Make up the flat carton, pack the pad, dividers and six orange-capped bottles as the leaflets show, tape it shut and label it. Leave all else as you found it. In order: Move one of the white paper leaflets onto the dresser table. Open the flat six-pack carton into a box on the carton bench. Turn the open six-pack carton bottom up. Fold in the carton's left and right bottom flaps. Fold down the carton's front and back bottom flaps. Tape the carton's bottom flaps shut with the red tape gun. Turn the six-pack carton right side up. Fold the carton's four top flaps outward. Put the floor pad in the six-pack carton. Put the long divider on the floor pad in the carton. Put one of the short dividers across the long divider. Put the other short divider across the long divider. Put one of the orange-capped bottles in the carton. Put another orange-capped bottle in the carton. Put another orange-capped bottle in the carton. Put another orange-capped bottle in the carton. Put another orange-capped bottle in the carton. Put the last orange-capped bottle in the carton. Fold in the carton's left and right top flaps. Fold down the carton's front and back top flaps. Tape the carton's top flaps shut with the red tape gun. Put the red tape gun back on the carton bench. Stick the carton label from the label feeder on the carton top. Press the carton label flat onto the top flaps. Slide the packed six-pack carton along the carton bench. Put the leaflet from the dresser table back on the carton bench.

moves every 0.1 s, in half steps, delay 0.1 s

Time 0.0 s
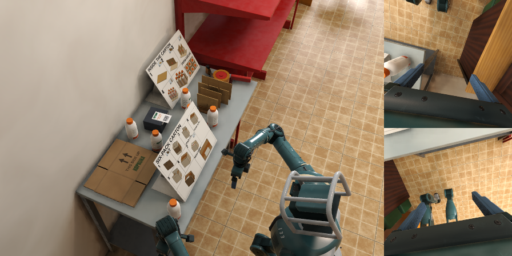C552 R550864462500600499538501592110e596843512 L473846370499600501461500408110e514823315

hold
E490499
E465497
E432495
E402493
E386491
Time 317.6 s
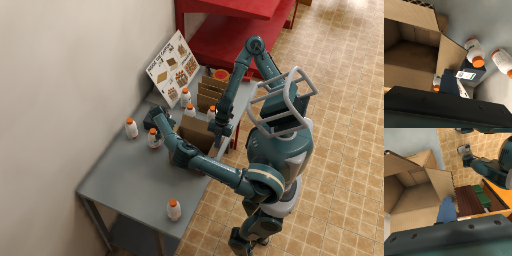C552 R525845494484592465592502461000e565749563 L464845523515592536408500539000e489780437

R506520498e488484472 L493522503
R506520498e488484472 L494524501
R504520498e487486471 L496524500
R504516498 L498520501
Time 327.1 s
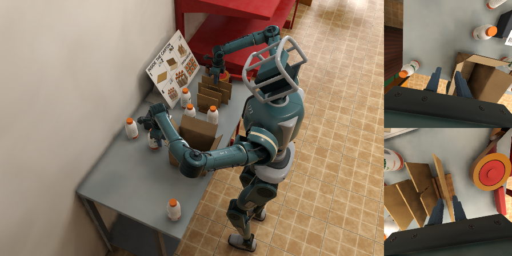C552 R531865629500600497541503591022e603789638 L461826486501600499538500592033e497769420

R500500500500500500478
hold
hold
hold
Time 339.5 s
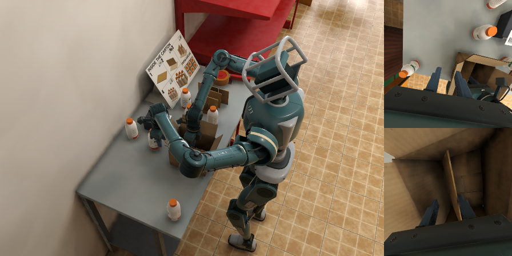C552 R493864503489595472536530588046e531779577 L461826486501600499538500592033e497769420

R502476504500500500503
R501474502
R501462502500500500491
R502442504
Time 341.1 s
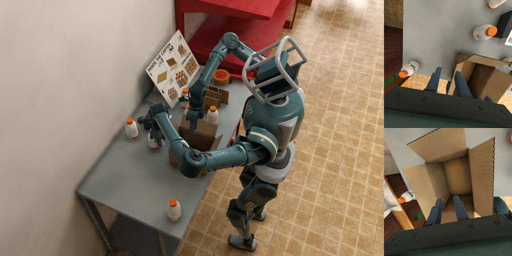C552 R497834511489595472536530588028e541763590 L461826486501600499538500592033e497769420

R534502586507502495500
R536500589507502495500e542492563
R534500586507500495500
R533500584508500494500
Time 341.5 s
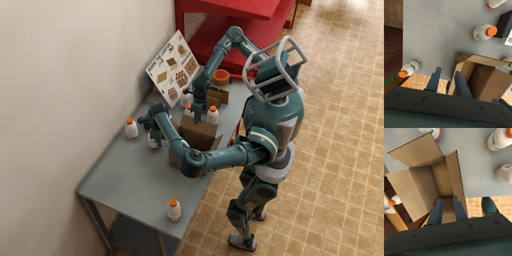C552 R504834529491597477538525589025e550761603 L461825486501600499538500592033e497769420

R533502584508500494500e547498550
R535500587508500494497
R534500586508500494500
R531502584508500494500
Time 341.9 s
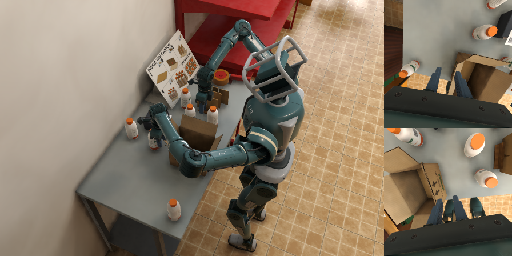C552 R510834545495598481539519590025e558761612 L461826486501600499538500592033e497769420

R532508582506500493500e552506541
R534518581506502493500
R536524580507502495500
R538526584507500495500
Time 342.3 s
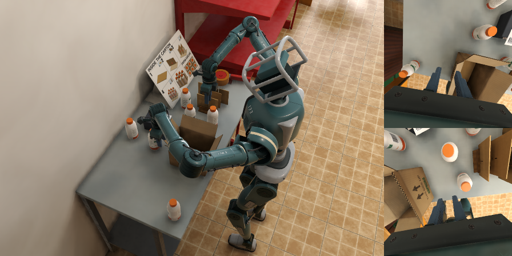C552 R518837564499599486540513591022e572765624 L461826486501600499538500592033e497769420

R539526583506500493500
R538524579506500493500e554518529
R536524580507500495500
R536524580507502495500e557534528
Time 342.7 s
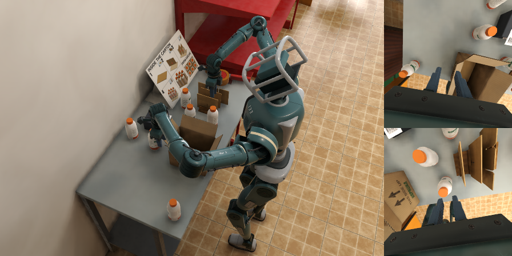C552 R526842582503599490540508591022e584770631 L461826486501600499538500592033e497769420

R537528582507502495500
R538528584507500495500e558546523
R537526582507500495500e556550520
R535526578507500495500
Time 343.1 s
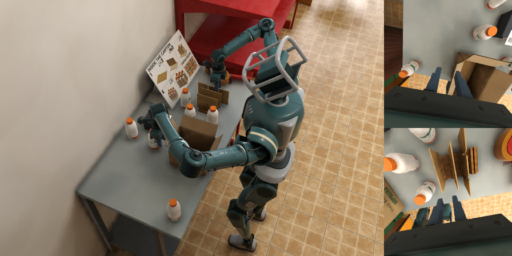C552 R533848599506600494541503591022e597780636 L461826486501600499538500592033e497769420

R523532555505500496500
R512540529503500497503
R508546518e504526505
R506544515500500500496
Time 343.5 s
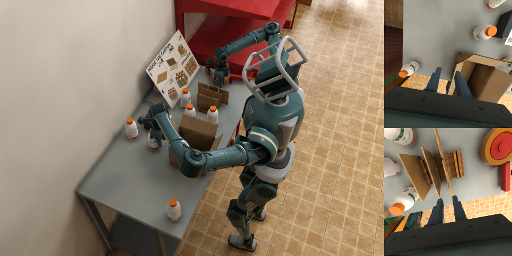C552 R538854609509600497541499591025e601784637 L462826486501600499538500592033e497769420

R506528508
hold
R499500498
hold
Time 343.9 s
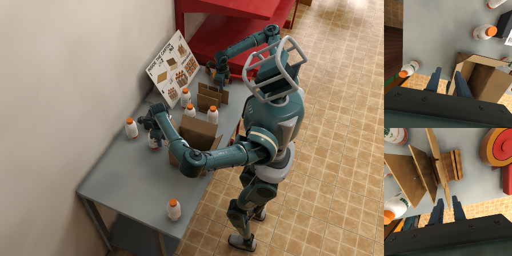C552 R539860611509600497541499591021e602787638 L461826486501600499538500592033e497769420

hold
hold
R500514500500500500503
R499530498
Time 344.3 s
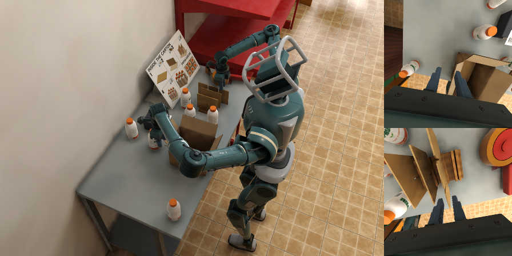C552 R539861611509600497541499591022e602787638 L461826486501600499538500592033e497769420

R499536498500500500496
R498532501
R501520502
hold
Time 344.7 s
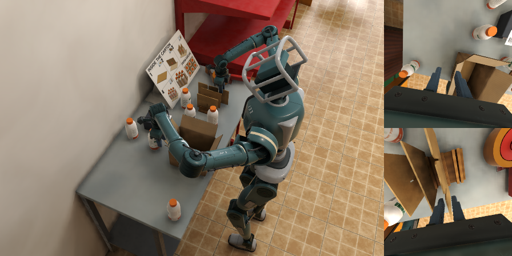C552 R539867611509600497541499591018e600789638 L461826486501600499538500592033e497769420

hold
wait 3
R500500500500500500482
hold
hold
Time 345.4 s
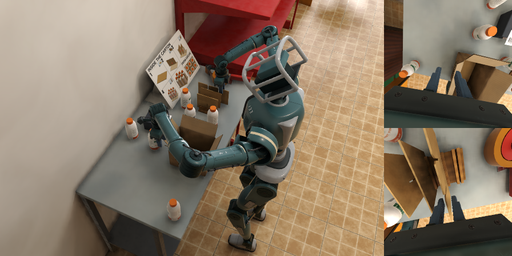C552 R539867611509600497541499591011e600789638 L461826486501600499538500592033e497769420

hold
hold
hold
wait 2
R499488498
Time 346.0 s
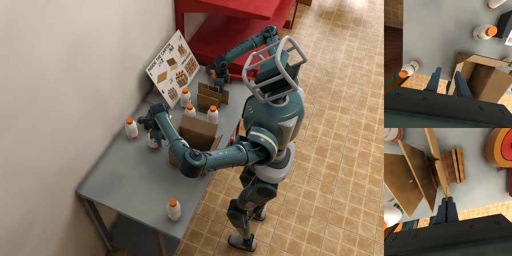C552 R539867611509600497541499591002e600789638 L461826486501600499538500592033e497769420

R499476498
R500468500
R500468500
R500468500
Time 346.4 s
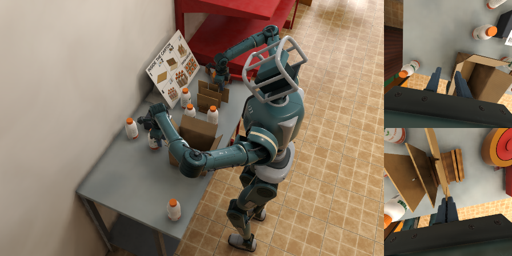C552 R539862611508600497541500591002e602788638 L461826486501600499538500592033e497769420

R500470500
R500480500
hold
R500500500
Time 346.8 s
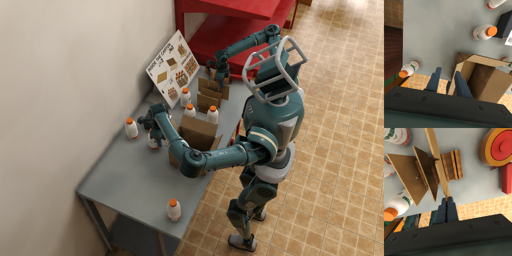C552 R539857611509600497541499591002e603787638 L461826486501600499538500592033e497769420

hold
R500494500
R501466497
R501436497
R501422497
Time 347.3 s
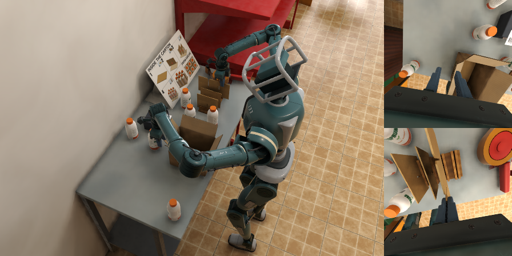C552 R539853611509600497541500591002e603787638 L461826486501600499538500592033e497769420

R500422496
R498424496
R496428491e496472495
R494442466
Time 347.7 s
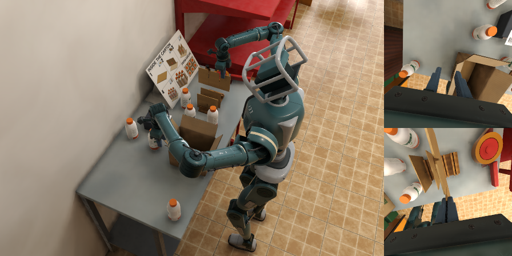C552 R539834609508600497541500591002e605782637 L461826486501600499538500592033e497769420

R489454437
R486464426
R483464425498498501500
R485464424e455460482
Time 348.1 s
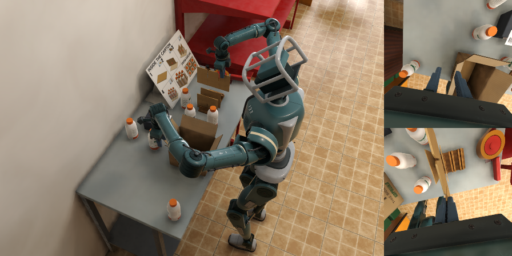C552 R536826595509600497541499591002e596775635 L461826486501600499538500592033e497769420

R485466424
R484466422498498501500
R484466422
R484464422
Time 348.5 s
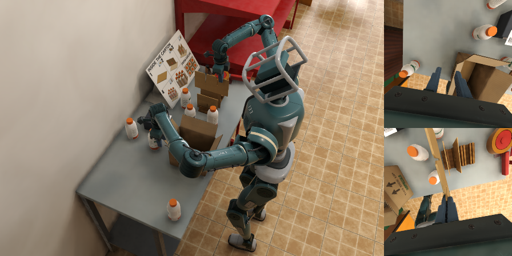C552 R533818579508600496539500592002e585766630 L461826486501600499538500592033e497769420

R484462422e451456462
R484462422498498501500
R484466422
R476480419
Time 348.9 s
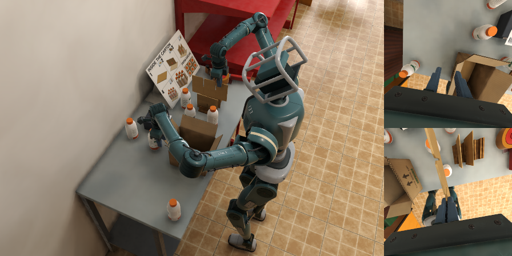C552 R530810562508600496539501592002e575758621 L461826486501600499538500592033e497769420

R470494415e439470443
R469500416
R469500416
R468500414
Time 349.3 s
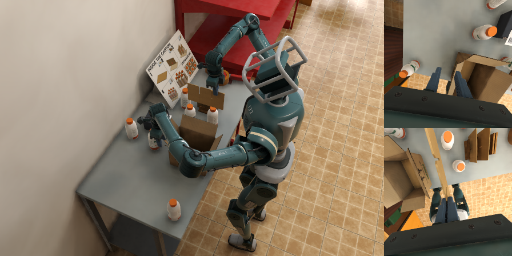C552 R523809544508600496539500592002e562753608 L461826486501600499538500592033e497769420

R468500414e448484429
R468500414
R470502413
R469502411
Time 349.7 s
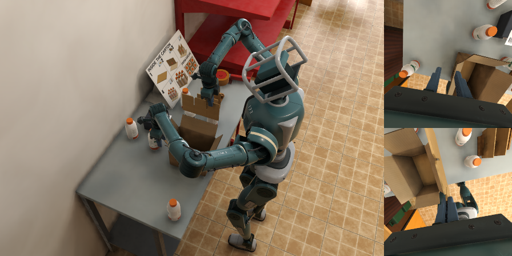C552 R518809528508600496539501592002e553750596 L461826486501600499538500592033e497769420

R467500412e461498419
R467498412
R470502419
R478526444
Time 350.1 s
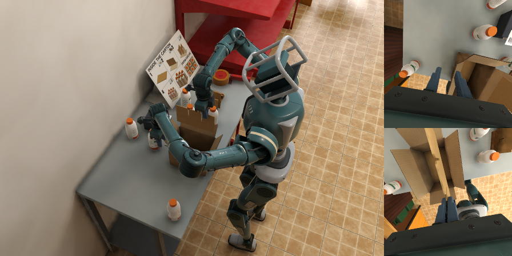C552 R510810507509600496539500592002e543751575 L461826486501600499538500592033e497769420

R488550471
R494562485e486520487
R497558488
R499534492
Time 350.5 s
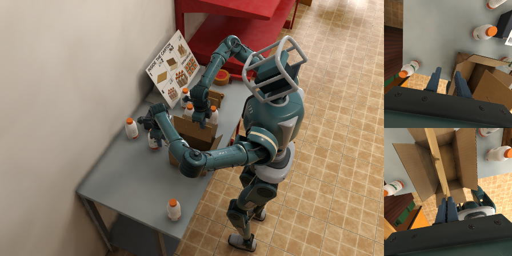C552 R508821502508600496539501592002e539756570 L461826486501600499538500592033e497769420

R498512496
hold
hold
hold
R500504500
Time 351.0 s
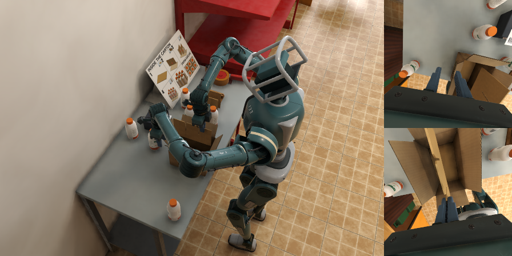C552 R508823502508600495539501592002e538757570 L461826486501600499538500592033e497769420

R499508503
R499512503
R498512501
R500514500
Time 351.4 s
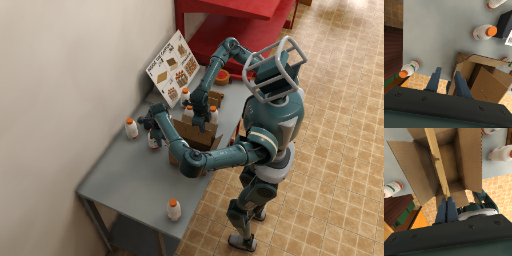C552 R508824502508600496539501592002e538758570 L461826486501600499538500592033e497769420

R500512500
R500512500
R498512501
R498512501
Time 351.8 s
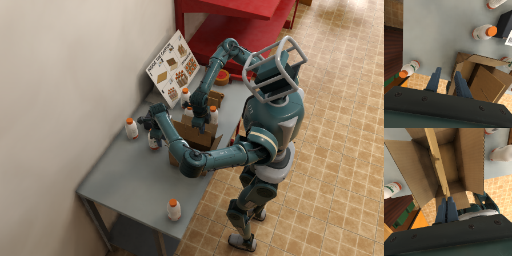C552 R508827502508600495539501592002e537759570 L461826486501600499538500592033e497769420

R498510501
R500512500
R500512500
R500512500
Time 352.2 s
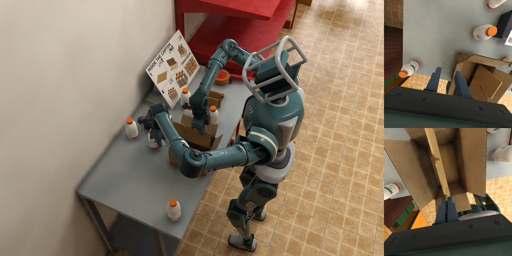C552 R508829502508600496539501592002e537760570 L461826486501600499538500592033e497769420

R498512501
R498512501
hold
hold
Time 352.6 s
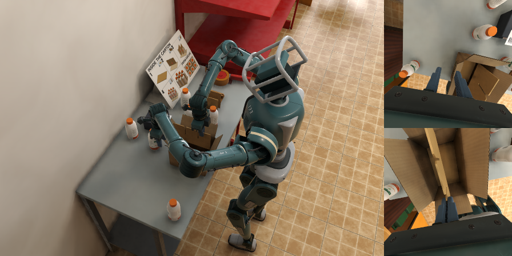C552 R507832502508600496539501592002e536761570 L461826486501600499538500592033e497769420

hold
R500516500
R500534500e496508495
R500542500
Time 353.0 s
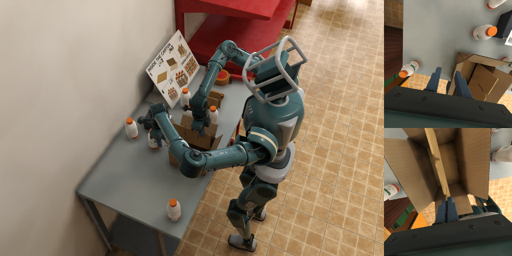C552 R507834502508600496539501592002e535762569 L462826486501600499538500592033e497769420

R501540502
R501542502
R500542500
R500542500
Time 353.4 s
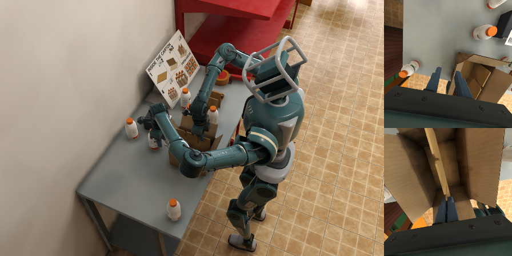C552 R507843502508600495539501592002e533766569 L461826486501600499538500592033e497769420

R498540501
R499540498
R497542499
R499542498e493514490
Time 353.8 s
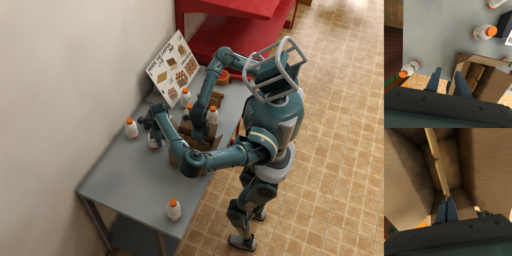C552 R507852502508600496539501592002e531771568 L461826486501600499538500592033e497769420

R500540500
R500540500
R498538501
R500524500
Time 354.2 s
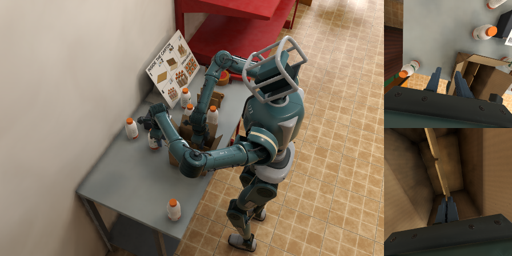C552 R507861502508600496539501592002e530774566 L461826486501600499538500592033e497769420

hold
R500500500
hold
hold
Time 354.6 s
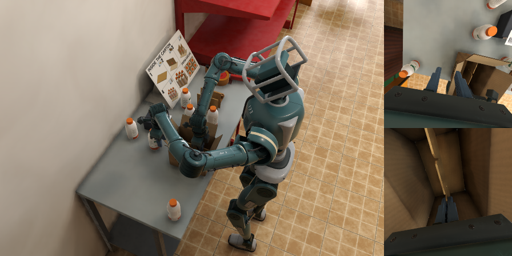C552 R507863502508600496539501592002e530775566 L461826486501600499538500592033e497769420

R500502500
R500506500
R502510499
R502510499
R502510499
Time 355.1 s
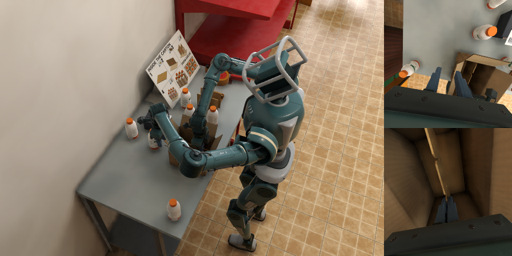C552 R507864502508600495539501592002e530776566 L461826486501600499538500592033e497769420

R500510500e497514503
R500510500
R501508502e495518509
hold
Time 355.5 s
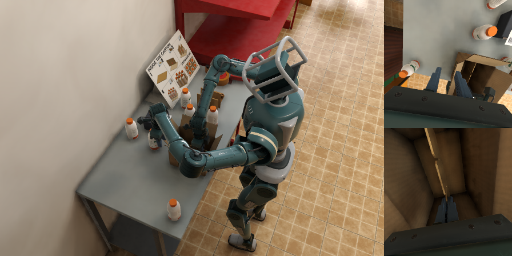C552 R507866502508600496539501592002e529779566 L461825486501600499538500592033e497769420

R500502500
hold
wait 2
R500502500
hold
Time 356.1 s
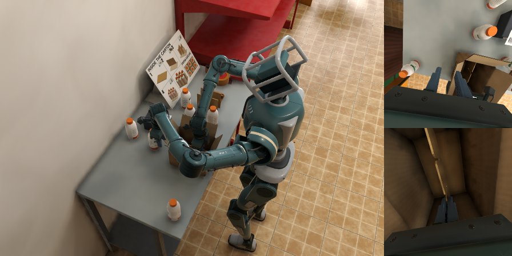C552 R507867502508600495539501592002e529780567 L461826486501600499538500592033e497769420

R502504499
R502504499
R502504499
R500500500
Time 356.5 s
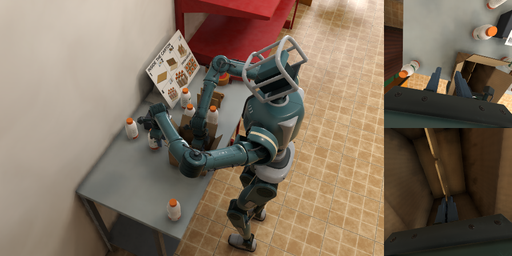C552 R508867502508600496539501592002e529780567 L461826486501600499538500592033e497769420

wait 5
L512508523499500498503
L525516548498500496495
L533518562498500496500
L530516561498500496494
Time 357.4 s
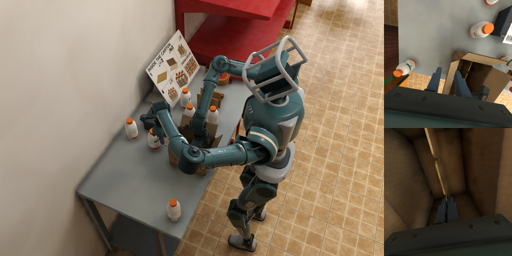C552 R508867502508600495539501592002e529780567 L466828494503600498538500592028e494768426

L529516559498500496500
L530518561498500496500
L530518561500500494500
L529518559e488496555
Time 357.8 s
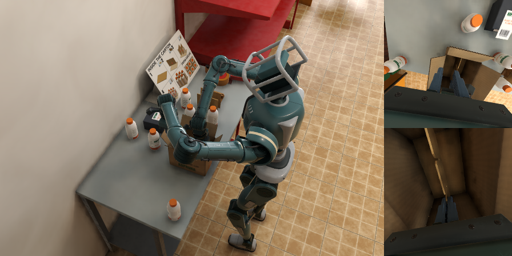C552 R508867502508600496539501592002e529780567 L472832507506600497538500592025e490768437

L521534545499500498500
L513552531500500500503
L509562522
L508564518500500500496
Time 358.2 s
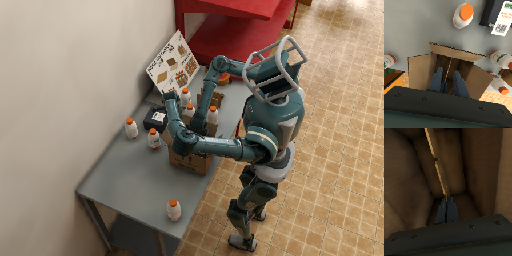C552 R508867502508600496539501592002e529780567 L475840514507600497538500592028e489769444

L505562511
L502562504
L500562500
L500556500
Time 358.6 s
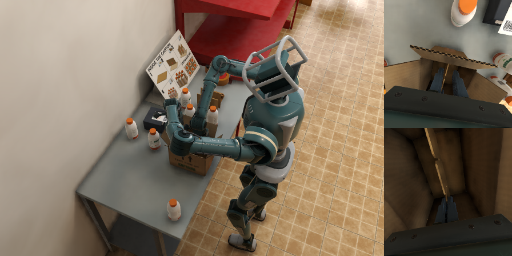C552 R508867502508600496539501592002e529780567 L476855516507600496538501592022e486776448

L498534501
hold
hold
hold
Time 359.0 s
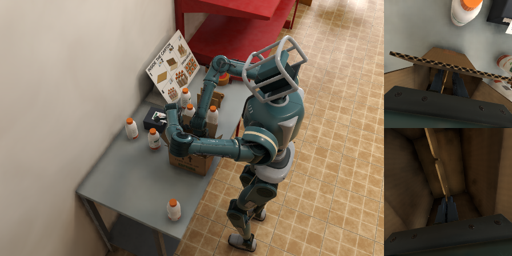C552 R508867502508600495539501592002e529780567 L476859516507600496538501592022e485779449

hold
hold
L499498498
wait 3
L500504500
L502508499
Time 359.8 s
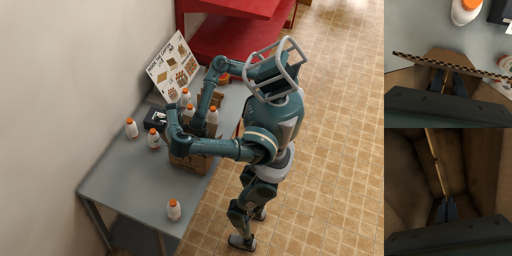C552 R508867502508600495539501592002e529780567 L476859516507600497538500592022e485778448

L502512499
L504512498502502499500
L504512498e501498502
L502512499
